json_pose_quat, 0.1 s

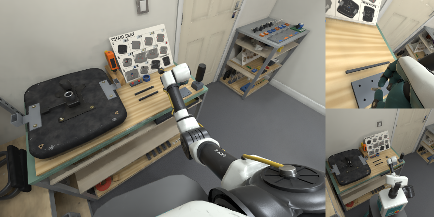R 626 -329 107, 5 2 -100, 82 -57 3, 0, tips 18 35 106, 19 55 108, 6 44 67, -10 41 60, -21 40 54. Base. Head -20 50. Camera 74 -30 677, 59 -22 -78, -34 -94 0
{"arm": {"position": [0.626, -0.329, 0.107], "rotation": [0.003, 0.886, 0.463, 0.025], "gripper": 0.000, "thumb": [0.018, 0.035, 0.106], "index": [0.019, 0.055, 0.108], "middle": [0.006, 0.044, 0.067], "ring": [-0.010, 0.041, 0.060], "little": [-0.021, 0.040, 0.054]}, "base": [0.000, 0.000, 0.000], "head": [-0.348, 0.873]}

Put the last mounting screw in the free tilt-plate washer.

{"arm": {"position": [0.622, -0.324, 0.119], "rotation": [0.035, 0.889, 0.456, -0.030], "thumb": [0.018, 0.036, 0.106], "index": [0.019, 0.053, 0.106], "little": [-0.021, 0.041, 0.054]}}
